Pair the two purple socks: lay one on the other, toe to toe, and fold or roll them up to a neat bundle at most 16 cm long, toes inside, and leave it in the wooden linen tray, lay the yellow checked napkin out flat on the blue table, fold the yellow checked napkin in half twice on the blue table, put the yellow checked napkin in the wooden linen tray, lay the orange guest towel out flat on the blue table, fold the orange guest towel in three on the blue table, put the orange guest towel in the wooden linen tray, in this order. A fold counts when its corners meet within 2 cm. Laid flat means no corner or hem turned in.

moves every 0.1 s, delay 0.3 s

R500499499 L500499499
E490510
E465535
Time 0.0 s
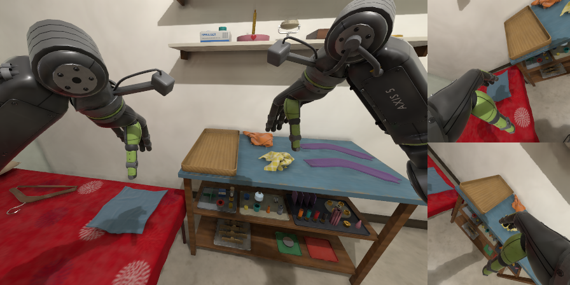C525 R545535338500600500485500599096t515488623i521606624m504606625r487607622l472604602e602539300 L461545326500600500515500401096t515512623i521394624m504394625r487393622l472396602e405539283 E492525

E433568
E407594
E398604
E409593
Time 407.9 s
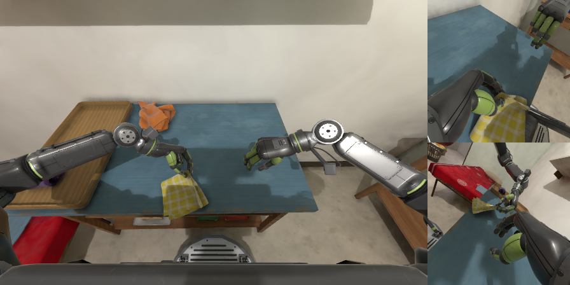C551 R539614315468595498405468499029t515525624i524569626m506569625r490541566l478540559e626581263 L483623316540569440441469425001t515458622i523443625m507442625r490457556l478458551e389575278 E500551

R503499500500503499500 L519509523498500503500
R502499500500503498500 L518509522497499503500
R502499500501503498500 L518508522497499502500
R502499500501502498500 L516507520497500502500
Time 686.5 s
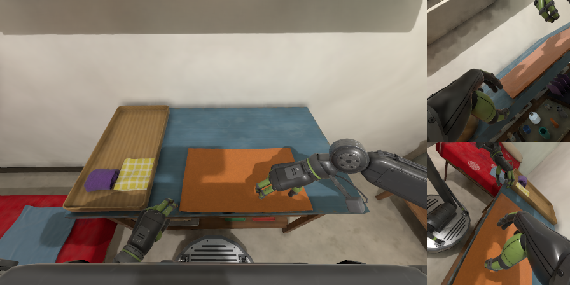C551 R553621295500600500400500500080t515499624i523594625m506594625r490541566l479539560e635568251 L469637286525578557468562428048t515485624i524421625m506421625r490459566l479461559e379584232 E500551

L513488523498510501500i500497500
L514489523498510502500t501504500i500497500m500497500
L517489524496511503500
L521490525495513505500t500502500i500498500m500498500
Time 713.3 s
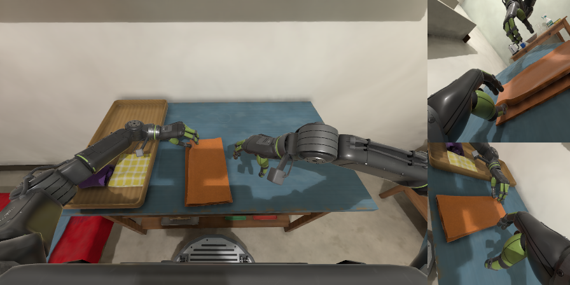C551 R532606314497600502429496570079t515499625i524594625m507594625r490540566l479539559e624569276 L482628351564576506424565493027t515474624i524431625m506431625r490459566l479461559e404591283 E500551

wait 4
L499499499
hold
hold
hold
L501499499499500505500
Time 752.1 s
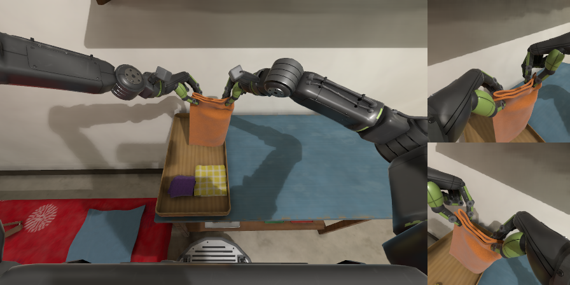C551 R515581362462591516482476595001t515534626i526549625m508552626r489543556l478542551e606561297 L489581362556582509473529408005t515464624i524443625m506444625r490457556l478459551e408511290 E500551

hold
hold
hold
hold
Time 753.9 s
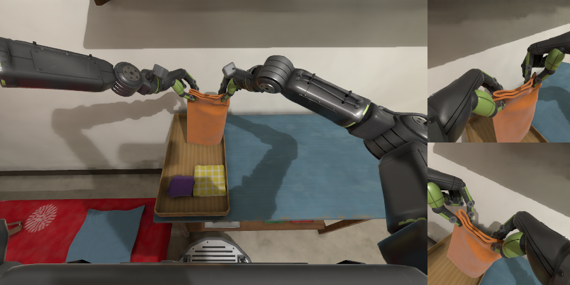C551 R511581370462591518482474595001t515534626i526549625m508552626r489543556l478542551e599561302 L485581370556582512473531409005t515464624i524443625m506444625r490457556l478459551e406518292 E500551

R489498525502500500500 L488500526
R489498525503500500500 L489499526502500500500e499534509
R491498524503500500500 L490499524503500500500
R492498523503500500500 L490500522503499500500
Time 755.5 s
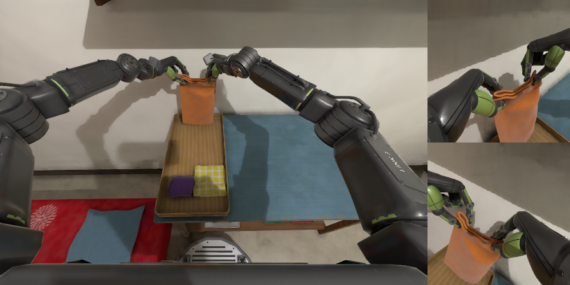C552 R500584401462588530481461590001t515534626i526549625m508552626r489543556l478542551e577562310 L474586401556580522473542413005t515464624i524443625m506444625r490457556l478459551e409550301 E500551

R501504503503500500500 L500504503502500500500
R501503504502500501500 L501503505502500500500
R501502506502501501500 L502501506502500500500
R501502506502501500500 L501501506502499500500
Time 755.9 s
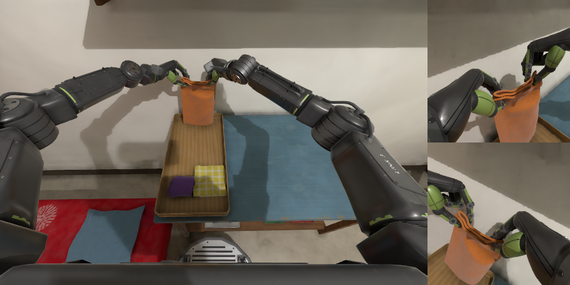C552 R500588402462587533481458589001t515534626i526549625m508552626r489543556l478542551e576564310 L474590403556579525473546415005t515464624i524443625m506444625r490457556l478459551e410554302 E500551

R501501507502500500500 L501501507502500500500
R501501507502500500500 L501501507502500500500
R501501506503500500500 L501501507502500500500
R501501505 L501500506503500500500
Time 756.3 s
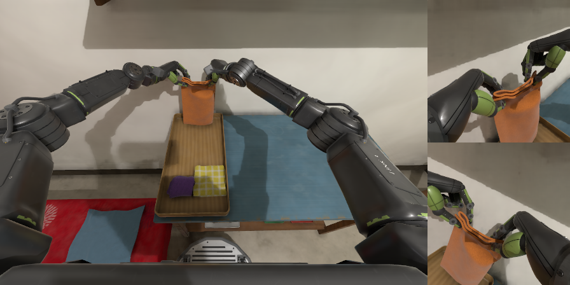C552 R500590405462586535482456588001t515534626i526549625m508552626r489543556l478542551e574565310 L474591406556578527473548416005t515464624i524443625m506444625r490457556l478459551e413558303 E500551

R501500504502500500500 L501500504
R501499503502500500500 L501500503502499500500
R501499501
hold
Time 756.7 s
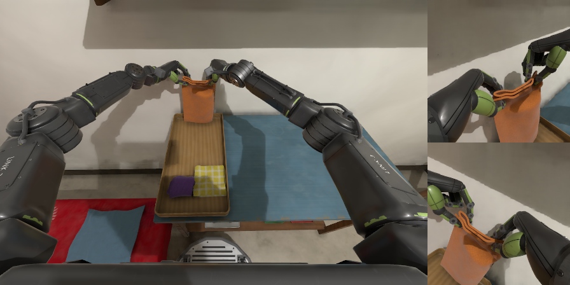C552 R500591409462585538482453587001t515534626i526549625m508552626r489543556l478542551e571565310 L474592410556578529473550418005t515464624i524443625m506444625r490457556l478459551e417561304 E500551

hold
hold
hold
hold
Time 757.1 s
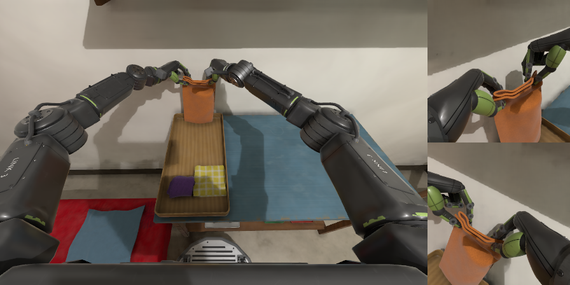C552 R500591410462584538482453586001t515534626i526549625m508552626r489543556l478542551e571565310 L474592410556577531474551418005t515464624i524443625m506444625r490457556l478459551e418562305 E500551

R501498497 L502496497
hold
hold
hold
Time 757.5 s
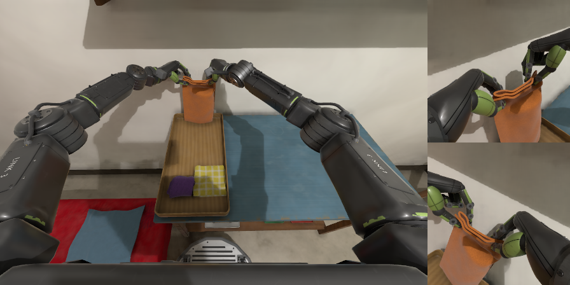C552 R500591410462584538482453586001t515534626i526549625m508552626r489543556l478542551e571565310 L474592410556577531474551418005t515464624i524443625m506444625r490457556l478459551e418561305 E500551

hold
hold
hold
hold
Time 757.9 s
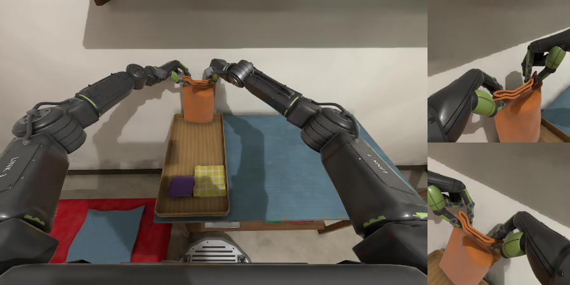C552 R500591410462584538482453586001t515534626i526549625m508552626r489543556l478542551e571566310 L474592410556577531474551418005t515464624i524443625m506444625r490457556l478459551e418561305 E500551

hold
hold
hold
hold
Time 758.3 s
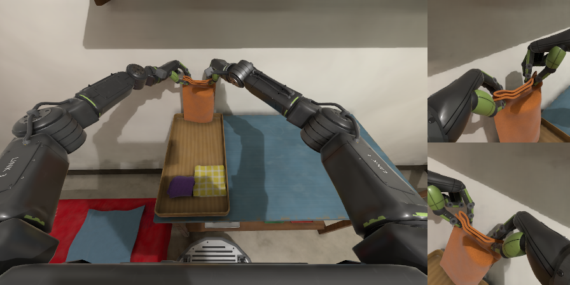C552 R500591410462584538482453586001t515534626i526549625m508552626r489543556l478542551e571566310 L474592410556577531474551418005t515464624i524443625m506443625r490457556l478459551e418561305 E500551

hold
hold
hold
R501499500 L501499500
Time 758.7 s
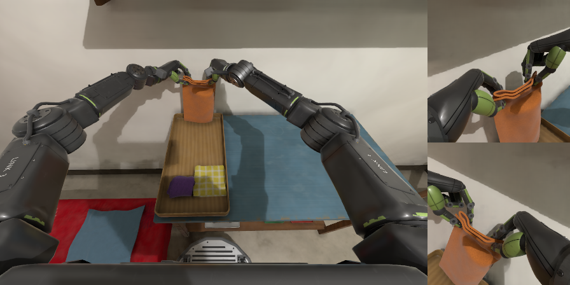C552 R500591410462584538482453586001t515534626i526549625m508552626r489543556l478542551e571566310 L474592410556577531474551418005t515464624i524443625m506443625r490457556l478459551e418561304 E500551

R501501501 L501500501
R501502502 L501502502
R501502502 L500502502
R500502502 L501502502
R500503500 L501502500
R501504495501500500500 L500504495
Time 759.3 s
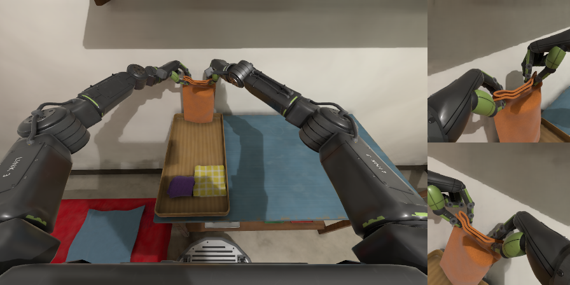C552 R500592411462584538482453586001t515534626i526549625m508552626r489543556l478542551e569565311 L474593412556577531474551418005t515464624i524443625m506443625r490457556l478459551e420562305 E500551

R501505489 L500504490501500500500
R500507483501500500500 L500505484
R499508479 L500506480501500500500
R500509478501500500500e514512494 L499507478
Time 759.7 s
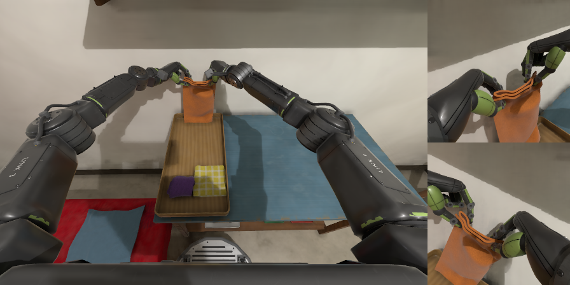C552 R500594411462584539482452586001t515534626i526549625m508552626r489543556l478542551e570567310 L474595411556577531474551418005t515464624i524443625m506443625r490457556l478459551e419564304 E500551

R500508479 L500507479501500500500
R500509481501500500500 L500508481
R500508483 L501508483501501500500
R500509484501499500500 L501509484
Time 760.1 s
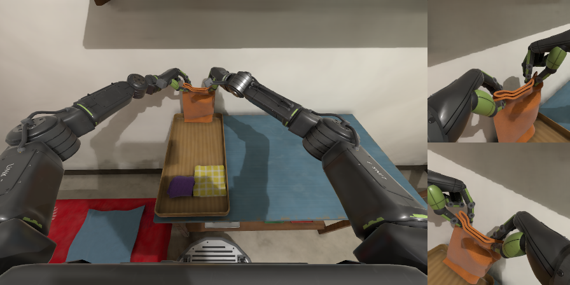C552 R500598403463584540482451585001t515534626i526549625m508552626r489543556l478542551e577573307 L474598404556577532474553419005t515464624i524443625m506443625r490457556l478459551e410565300 E500551

R500510484 L500509485501500500500
R500511484502500501500 L500511484501500500500
R500511484 L500510484502500500500
R501512484501500500500 L500510485
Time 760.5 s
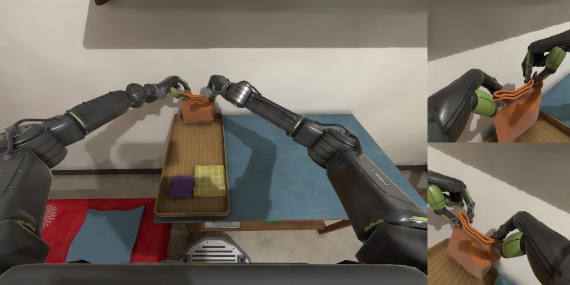C552 R499602396462583541481450584001t515534626i526549625m508552626r489543556l478542551e580579304 L474603396556576533474554420005t515464624i524443625m506443625r490457556l478459551e405567296 E500551

R500511485 L501510485501500500500
R500512485502500500500 L501512484501500500500
R500513484 L500512484502501500500
R500514483502500500500 L500512484502501500500
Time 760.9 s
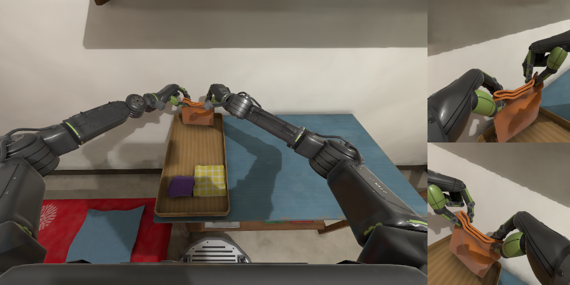C552 R499608389462582543482448584001t515534626i526549625m508552626r489543556l478542551e582586301 L473608391556576534474555421005t515463624i524443625m506443625r490457556l478459551e401570292 E500551

R500513483502500500500 L500512483502500500500
R500514484502500500500 L501512483502500500500
R500514484e503512490 L501513483502500500500
R500514483502499500500 L500514483502500500500
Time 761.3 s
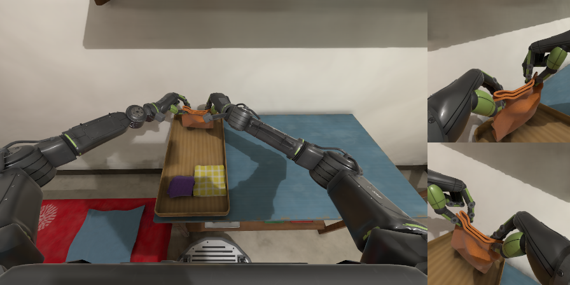C552 R499613384462581545482446582001t515534626i526549625m508552626r489543556l478542551e584593295 L473614385556575536473557422005t515463624i524443625m506443625r490457556l478459551e398576287 E500551

R500513483502500500500 L500513484
R500513483502500500500 L501513484502500500500
R500514484502500500500 L501513484502500500500
R500514484502500500500 L501514483502500500500
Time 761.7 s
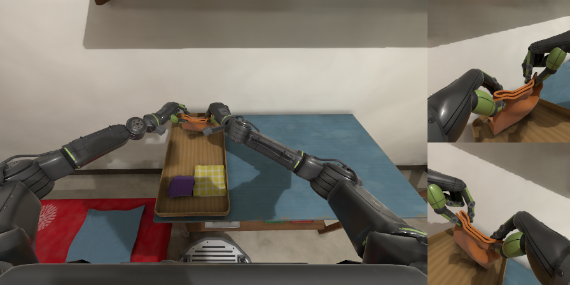C551 R499620376462580547482444581001t515534626i526549625m508552626r489543556l478542551e585599290 L473621377556574538473559424005t515463624i524443625m506443625r490457556l478459551e397583281 E500551

R500513484502500500500 L500513484502500500500
R499513484 L500513484
R500514484502500501500 L501513485502500500500
R500514485e500510486 L501513486
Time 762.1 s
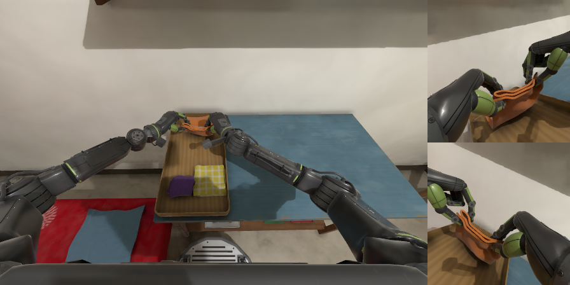C551 R498626370463579549481442579001t515534626i526549625m508552626r489543556l478542551e585605284 L473627371556573540473561426005t515463624i524443625m506443625r490457556l478459551e397591274 E500551

R500513486502500500500 L501512486502500500500e508521482
R500512487 L500511487502500500500
R500513486502500500500 L500513487502500500500
R500511487503500500500 L500512487502500500500
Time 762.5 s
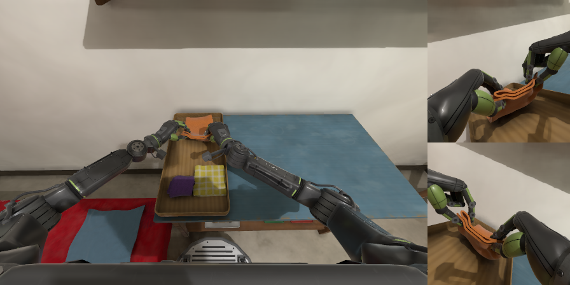C551 R498633364462577551482440578001t515534626i526549625m508552626r489543556l478542551e585610278 L472633365556572542473563427005t515463624i524443625m506443625r490457556l478459551e399600266 E500551

R500511487 L500511487502500500500
R500511488502500500500 L500510488502500500500e510514484
R500510489 L500510489502500500500
R500509491502500500500 L501508491502500500500
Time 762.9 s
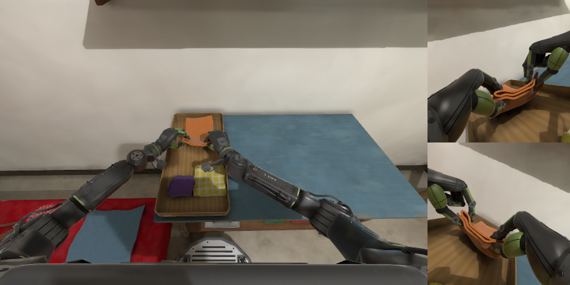C551 R498638359462576553482438576001t515534626i526549625m508552626r489543556l478542551e584614272 L472638361556571544473565429005t515463624i524443625m506443625r490457556l478459551e403608258 E500551

R501506493 L501506493
R501503495 L501503496501500500500
hold
hold
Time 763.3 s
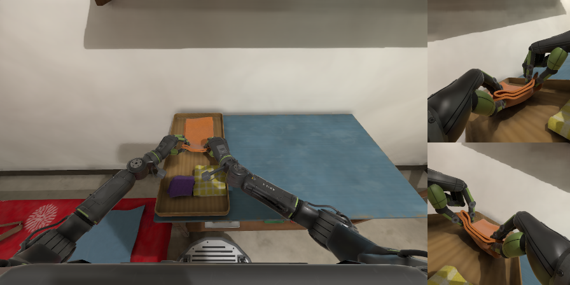C551 R497643355462575555482436575001t515534626i526549625m508552626r489543556l478542551e583618267 L472643357556570545473567430005t515463624i524443625m506443625r490457556l478459551e407613252 E500551

hold
hold
hold
R500499501 L500499500
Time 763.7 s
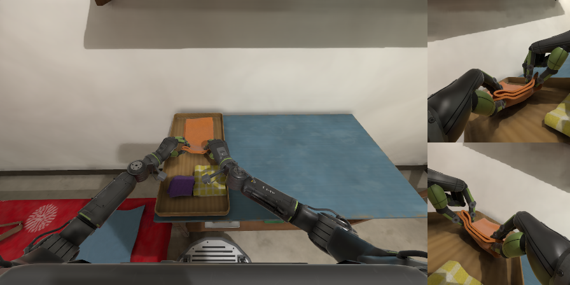C551 R497643355462575555482436575001t515534626i526549625m508552626r489543556l478542551e583618266 L472643356556569546473567431005t515463624i524443625m506443625r490457556l478459551e408613251 E500551

hold
hold
hold
R501499498501500500500 L501499498501500500500
R501500496502500500500 L501499497
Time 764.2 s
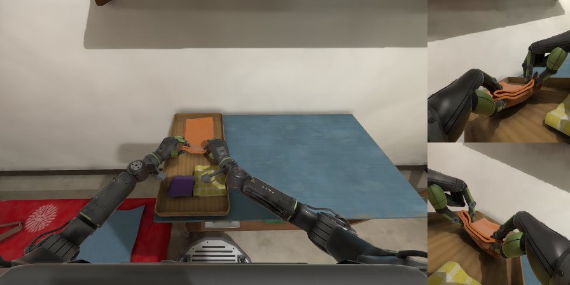C551 R497643355462575555482436575001t515534626i526549625m508552626r489543556l478542551e583618266 L472643357556569546473567431005t515463624i524443625m506443625r490457556l478459551e408614252 E500551

R500501495 L500500495501500500500
R500501495 L499500495501500500500
R500501495501500500500 L500501495501500500500
R500501494502500500500 L500501495502500500500
R500501494 L500501494
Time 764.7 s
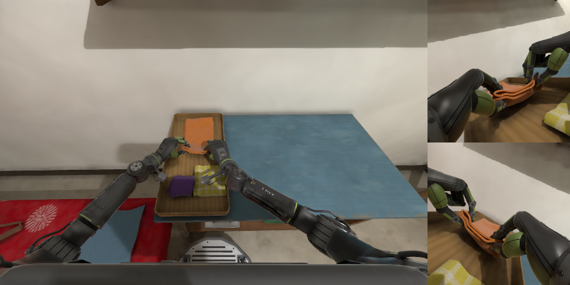C551 R497643354462574556482435574001t515534626i526549625m508552626r489543556l478542551e582619264 L472644356556569547473568432005t515463624i524443625m506443625r490457556l478459551e409615249 E500551

R500501494502500500500 L500501495501500500500
R500501495 L500501495501500500500
R500502495 L500500495502500500500
R501501496501499500500 L500500496
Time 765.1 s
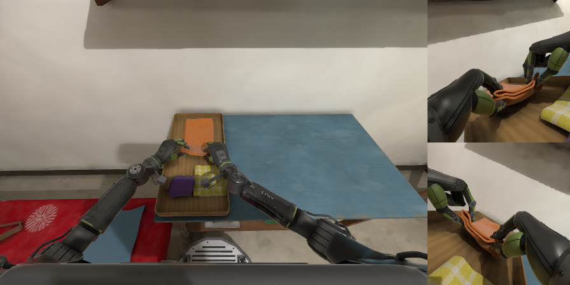C551 R497644352463572558482433572001t515534626i526549625m508552626r489543556l478542551e581620262 L472644354556568548473569433005t515463624i524443625m506443625r490457556l478459551e411616247 E500551

R501500496 L500501497
R501500498501500500500 L500500498
hold
hold
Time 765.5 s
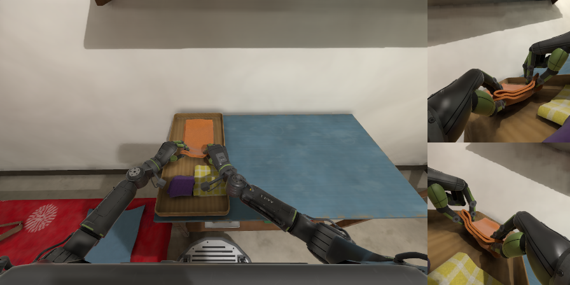C551 R497645350462572558481432571001t515534626i526549625m508552626r489543556l478542551e581621260 L471645352556567549473570434005t516463624i524443625m506443625r490457556l478459551e412618245 E500551

hold
R500498500499500500500 L501497500499500500500
R500498500498500500500t501524492i495491497m498490495r500500501l500499501 L501497501498500500500t501485494i498508497m500507496r500501501l500500501
R499498501497500500500t500510496i498502499m499501497r500499502l501498504 L502496502498500500500t500495498i499501499m500500498r500502503l501502503
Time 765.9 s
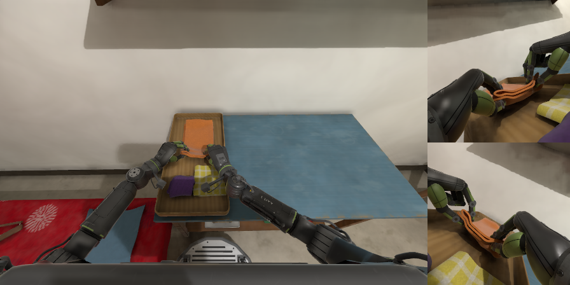C551 R497645350462572559481432571001t515534626i526549625m508552626r489543556l478542551e581621259 L471645352556567549474570434005t516463624i524443625m506443625r490457556l478459551e412618244 E500551

R499498502497500500500t500505498i498505500m499503499r501496506l501499505 L502496501497500500500t500505500i500495500m500495500r500504506l501502505
R499497502497500501500t500490499i499517500m499516499r500498505l501499505 L502496501497500500500t500513500i501489500m500488500r500502505l501502507
R500498500497500501500t500498499i499508499m499507500r500499504 L502497501497500500500t500510500i501493500m500492500r500501504
R500499499496500500500t500487499i499515498m499514499r500500502 L501498499496500500500t500510500i500492500m500492500r500500502
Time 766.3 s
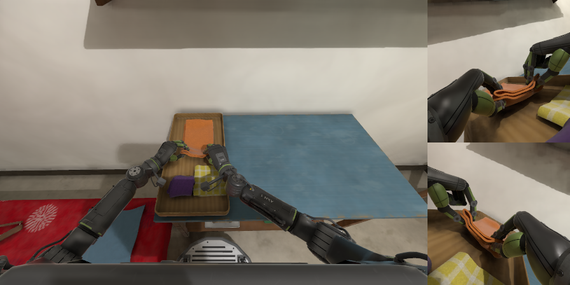C551 R496645351462574556481435573003t515535625i525553626m507554626r490542558l478540553e581620262 L472644353556568547474568432007t515464624i523441625m506441625r490458558l479460553e409615247 E500551

R501500498495500500500t500496500i500504499m500504500r500500502l500500502 L500499498495500500500t500504500r500500502l500500502
R501500497494500500500t500494500i500506500m500506500r500500502 L500501496494500500500r500500502
R501501496494500500500t500497500r500500502 L500502495494501500500r500500502
R501502494494500500500t500498500r500500502l500499501e506495508 L500502494494501500500r500500502
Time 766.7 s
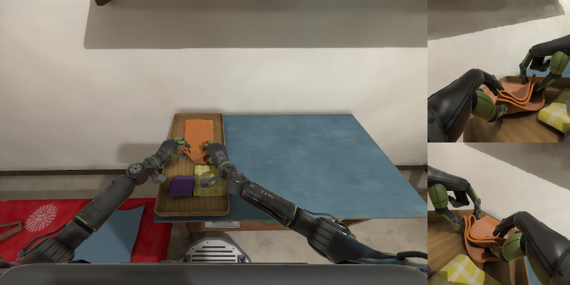C551 R496645351462576552482439577025t515527624i524567625m506567625r490540563l479540557e583619265 L472644353556571543474564428030t515476624i524431625m506431625r490460563l479461559e403611251 E500551

R502502493495500500500t500498500i500502500m500501500 L500501494494500501500t500501500i500499500m500499500
R502501493495500500500 L500501493495500501500
R501500493494500500500m500501500 L499500493495500500500
R501499492494500500500 L500500492495500500500
